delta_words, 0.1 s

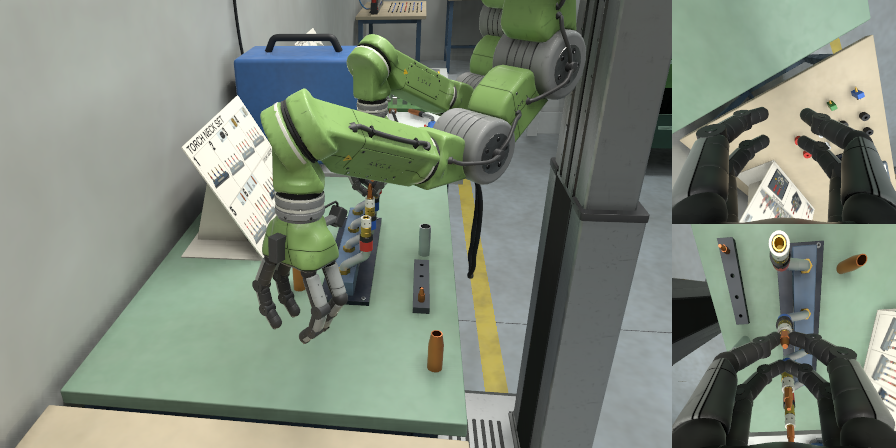R 61 467 1087, 0 100 0, -99 0 17, 6, tips 18 -9 146, 18 12 146, -18 6 145, -18 -5 145. L -60 452 617, -5 100 -6, 79 0 -61, 34, tips 18 25 147, 18 -25 146, -18 -25 146, -18 25 146. Base. Camera 652, -1 45 89, 100 3 0

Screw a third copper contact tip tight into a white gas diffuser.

R right 1 tipaway 0 open 1t500499500i500501500m500501500r500499500 L right 0t500500500i500500500m500501500r500499500 B500500500
